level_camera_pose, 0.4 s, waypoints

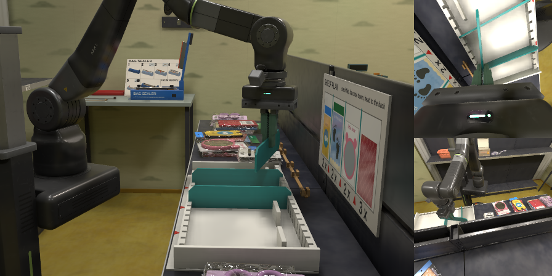R 135 218 960, 1 100 0, -93 1 36, 3. Base. Camera 342, 0 22 98, 100 0 0
R534555490501600500407501536003 B500500500

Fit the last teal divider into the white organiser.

R526556471500600500435500576004
